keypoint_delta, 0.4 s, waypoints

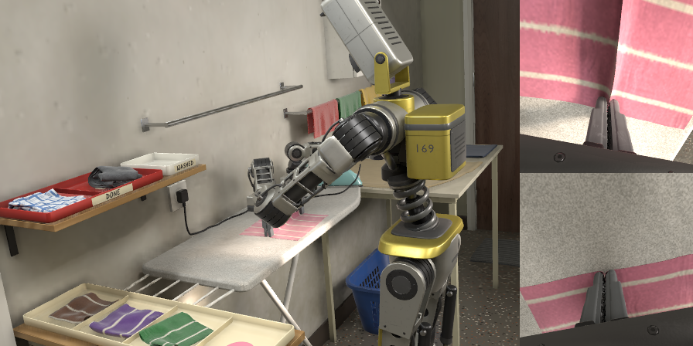R 76 619 1948, 0 100 0, 87 0 -50, 2. L -35 619 1751, 0 100 0, 87 0 -50, 2. Base. Camera 1513, -2 24 97, 99 10 0

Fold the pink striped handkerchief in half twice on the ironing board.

R502467499505500496497500501 L501469500496501502504501498 B500500500
